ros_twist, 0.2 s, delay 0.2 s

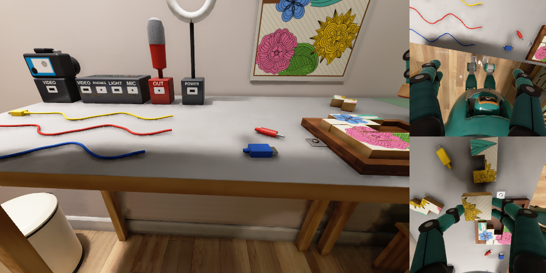R 442 -411 863, 0 0 -100, -100 10 0, 46, tips 0 -32 145, 12 31 146, -12 31 146. L 368 49 1020, 0 0 -100, 0 -100 0, 126, tips 0 75 145, 12 -74 147, -12 -74 147. Base. Camera 183 -6 909, 89 -6 -45, -7 -100 0

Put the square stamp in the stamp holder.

right_twist: {linear: {x: -0.110, y: 0.077, z: 0.001}, angular: {x: 0.00, y: 0.02, z: -0.04}}
right_gripper: {position: 0.031}
right_thumb: {thumb_x: 0.000, thumb_y: 0.000, thumb_z: 0.000}
right_index: {index_x: 0.000, index_y: 0.000, index_z: 0.000}
right_middle: {middle_x: 0.000, middle_y: 0.000, middle_z: 0.000}
left_twist: {linear: {x: 0.000, y: 0.000, z: 0.000}, angular: {x: 0.00, y: 0.00, z: 0.00}}
left_gripper: {position: 0.126}
left_thumb: {thumb_x: 0.000, thumb_y: 0.000, thumb_z: 0.000}
left_index: {index_x: 0.000, index_y: 0.000, index_z: 0.000}
left_middle: {middle_x: 0.000, middle_y: 0.000, middle_z: 0.000}
cmd_vel: {linear: {x: 0.000, y: 0.000}, angular: {z: 0.00}}
